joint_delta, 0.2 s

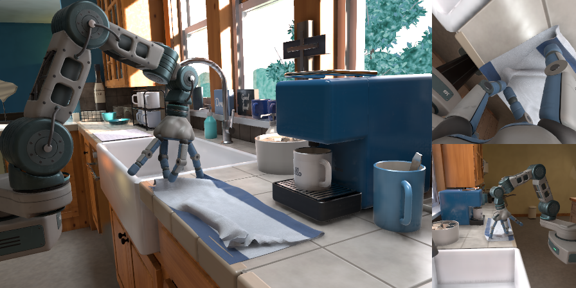R joints 57 -75 19 102 -2 72 93, 456 -36 44, -22 -6 -97, 28 -96 0, 0, tips 0 -7 159, 107 0 151, 0 11 159, -114 0 147. Torso joints 586. Camera 174 -940 285, 42 89 -17, 90 -43 -5

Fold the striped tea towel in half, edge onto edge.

R482519513480489503539500t500509496i500500500m500490495r500500499
